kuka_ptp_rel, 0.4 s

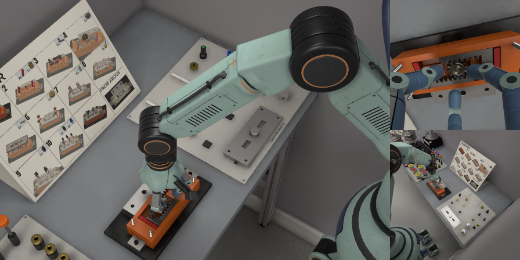R joints -30 30 100 -6 44 -14, 432 250 79, 0 -2 -100, 67 75 -1, 35, tips 0 -25 147, 22 13 146, -23 13 146. Torso joints 287. Base. Camera 47 704 1153, 32 -49 -81, -83 -56 0

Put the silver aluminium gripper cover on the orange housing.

PTP_REL {A1 7.74, A2 -8.68, A3 9.63, A4 2.45, A5 -1.62, A6 2.95}
GRIP(36.0)
SET_thumb({thumb_x 0.0, thumb_y -1.3, thumb_z 0.0})
